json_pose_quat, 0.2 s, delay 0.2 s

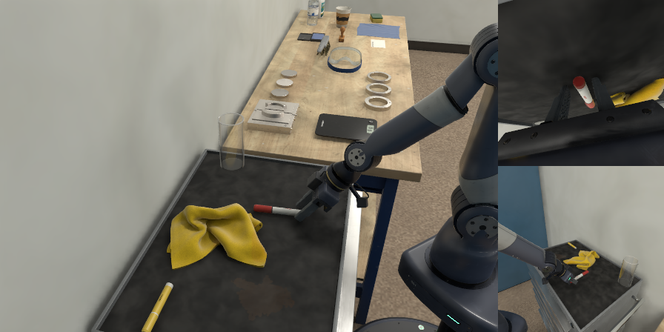R 344 -285 17, 45 -37 -81, 64 77 0, 38. Camera 898 396 756, -42 -71 -57, -86 51 0
{"arm": {"position": [0.344, -0.285, 0.017], "rotation": [0.290, 0.325, 0.894, -0.104], "gripper": 0.038}}

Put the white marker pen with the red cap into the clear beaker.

{"arm": {"position": [0.344, -0.285, 0.015], "rotation": [0.290, 0.324, 0.894, -0.104], "gripper": 0.034}}
